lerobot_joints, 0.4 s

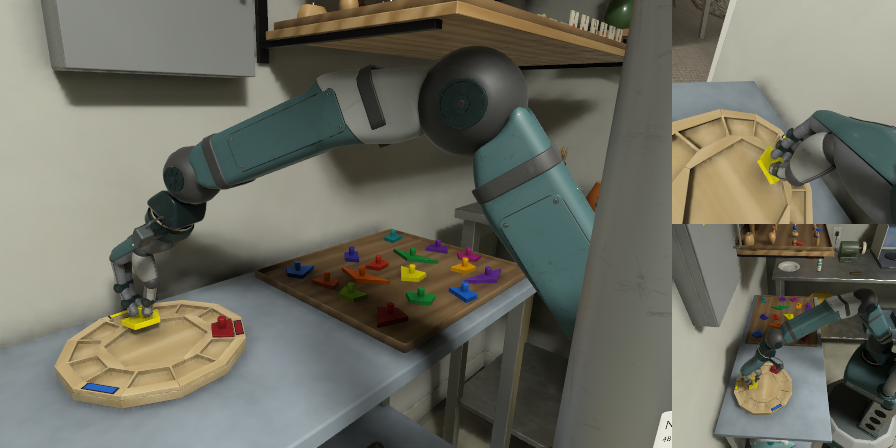R joints -53 27 85 32 1, 433 522 59, -1 0 -100, 61 79 -1, 5, tips 15 35 124, 24 53 125, 6 57 126. Torso joints 395. Base. Camera -216 356 367, 94 -20 -28, -20 -98 1
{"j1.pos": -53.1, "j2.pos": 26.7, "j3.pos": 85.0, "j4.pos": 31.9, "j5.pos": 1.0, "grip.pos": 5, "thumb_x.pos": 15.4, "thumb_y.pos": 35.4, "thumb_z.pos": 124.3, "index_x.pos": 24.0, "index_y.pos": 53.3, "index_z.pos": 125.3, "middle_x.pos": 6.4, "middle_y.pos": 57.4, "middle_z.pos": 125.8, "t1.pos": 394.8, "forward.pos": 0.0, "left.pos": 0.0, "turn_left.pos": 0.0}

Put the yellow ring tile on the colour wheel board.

{"j1.pos": -51.7, "j2.pos": 36.2, "j3.pos": 70.8, "j4.pos": 35.2, "j5.pos": 2.2, "grip.pos": 0, "thumb_x.pos": 15.0, "thumb_y.pos": 39.9, "thumb_z.pos": 123.5, "index_x.pos": 23.8, "index_y.pos": 52.4, "index_z.pos": 125.1, "middle_x.pos": 6.2, "middle_y.pos": 54.0, "middle_z.pos": 124.4, "t1.pos": 394.9, "forward.pos": 0.0, "left.pos": 0.0, "turn_left.pos": 0.0}
